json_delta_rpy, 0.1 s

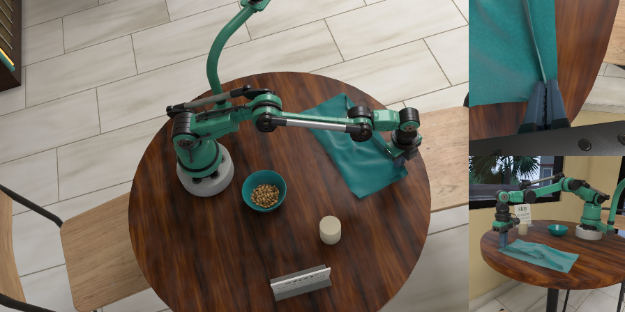R 427 227 780, 0 1 -100, 48 88 0, 2. Camera 560 -387 1866, -39 35 -85, 84 52 -17

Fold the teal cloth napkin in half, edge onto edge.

{"arm": {"position": {"x": 3.1, "y": -2.2, "z": -1.6}, "rotation": {"roll": 0.0, "pitch": 0.1, "yaw": -1.3}, "grip": 0.00}}
